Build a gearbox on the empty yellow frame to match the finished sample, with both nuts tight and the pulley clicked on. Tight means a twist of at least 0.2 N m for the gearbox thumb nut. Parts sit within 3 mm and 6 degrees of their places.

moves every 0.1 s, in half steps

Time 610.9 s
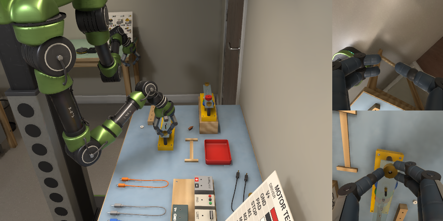C531 R493686521499600500402499482015t500486644i512519646m488518646e419660459 L435675698500600500589500546022t500520630i512481630m488481631e421649608

R497498497500522500500
R497498497500516500500
R497498497500512500500
R497498497500510500500
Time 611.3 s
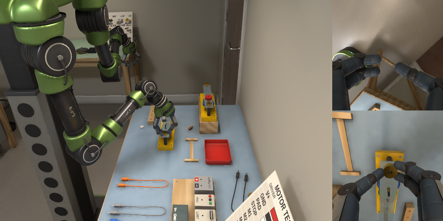C531 R493686521499600501400499492015t500486644i512519646m488518646e420660460 L435675698500600500589500546022t500520630i512481630m488481631e421649608

R497498497500510500500
R497498497500510500500
R497498497500510500500
R497498497500510500500
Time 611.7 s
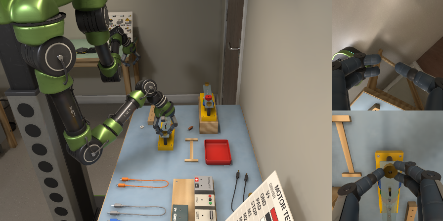C531 R493686520499600501400499498015t500486644i512519646m488518646e420660460 L435675698500600500589500546022t500520630i512481630m488481631e421649608

R497498497500510500500
R497498497500512500500
R497498497500512500500
R496498498500510500500
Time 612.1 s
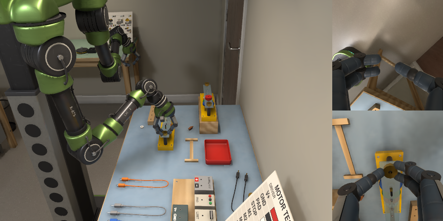C531 R493686520499600501400499503015t500486644i512519646m488518646e421659461 L435675698500600500589500546022t500520630i512481630m488481631e421649608

R496498498500510500500
R496498498501510498500
R496498498501510498500
R496498498500510500500
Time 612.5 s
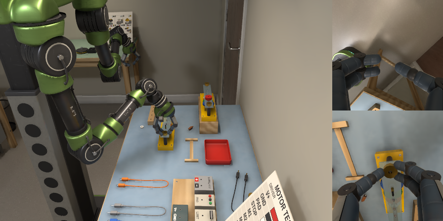C531 R493686520500600501400500508015t500486644i512519646m488517646e421659461 L435675698500600500589500546022t500520630i512481630m488481631e421649608

R496498498500510500500
R496498498500510500500
R498498499500498500500
hold
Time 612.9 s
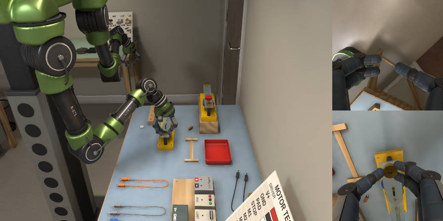C531 R493686520499600501401499512015t500486644i512519646m488517646e421659462 L435675698500600500589500546022t500520630i512481630m488481631e421649608

hold
hold
hold
R499498497501506498500
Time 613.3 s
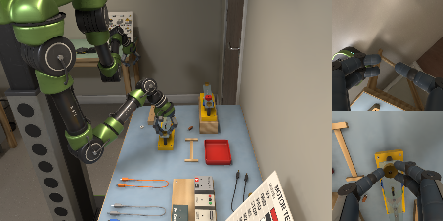C531 R493686520499600501400499510015t500486644i512519646m488517646e421659462 L435675698500600500589500546022t500520630i512481630m488481631e421649608

R499498497501512498500
R499498497500518500500
R498498499500518500500
R498498499500518500500
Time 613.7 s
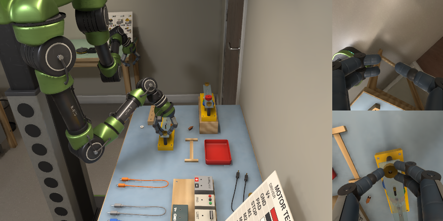C531 R493686520499600501402499518015t500486644i512519646m488517646e422659462 L435675698500600500589500546022t500520630i512481630m488481631e421649608

R499498497501518498500
R498498499500520500500
R496498498500518500500
R496500498500516500500
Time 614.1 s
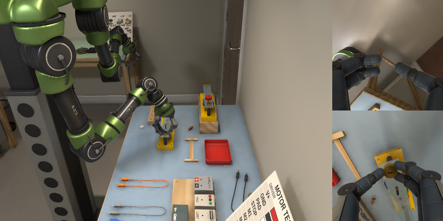C531 R493686520500600501404499528015t500486645i512519646m488517646e423659464 L435675698500600500589500546022t500520630i512481630m488481631e421649608

R498500499500512500500
R498498499500510500500
hold
R497498501501508498500
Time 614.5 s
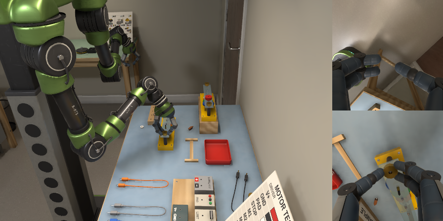C531 R493686520500600501405499532015t500486645i512519646m488518647e423659464 L435675698500600500589500546022t500520630i512481630m488481631e421649608

R497500501501508498500
R497500501500512500500
R497500501500514500500
R497500503500516500500
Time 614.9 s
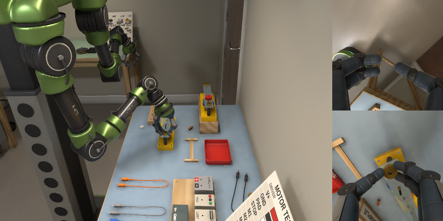C531 R493686520500600501408500538015t500486645i512518646m488518647e424659465 L435675698500600500589500546022t500520630i512481630m488481631e421649608

R497500503501518498500m500482493
R498500504501518498500
R499500502500518500500
R499500502500518500500
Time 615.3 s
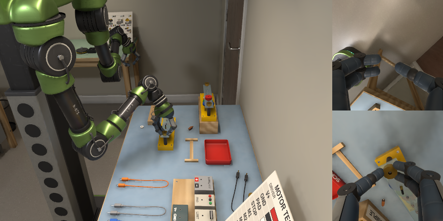C531 R493686520500600501412500547015t500486645i512518646m488518647e424659466 L435675698500600500589500546022t500520630i512481630m488481631e421649608

R499500502500518500500
R499500502500518500500
R499500502500518500500
R497500501500518500500
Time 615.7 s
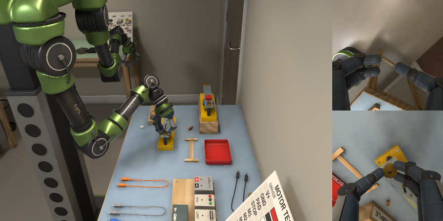C531 R493686520500600500417500556015t500486645i512519646m488516646e426658467 L435675698500600500589500546022t500520630i512481630m488481631e421649608

R497500501500518500500
R497498501500518500500m500485494
R496498500501516498500
R496498500501512498500
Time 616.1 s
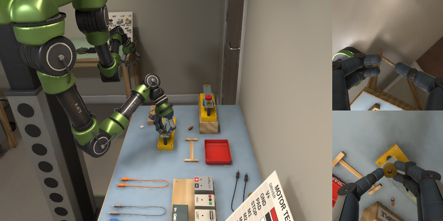C531 R493686520501600500423500564014t500486645i512519646m488516646e427658469 L435675698500600500589500546022t500520630i512481630m488481631e421649608

hold
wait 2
R498498499500500500500
hold
hold
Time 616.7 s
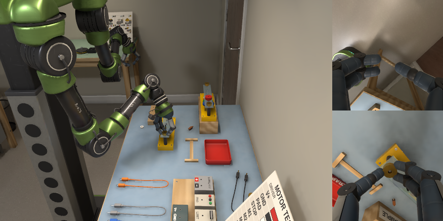C531 R493686520501600500424501565014t500486645i512519646m488516646e427658469 L435675698500600500589500546022t500520630i512481630m488481631e421649608

hold
R498498499500500500500
hold
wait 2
R498498499502490501500t500513494i500489496m500490496
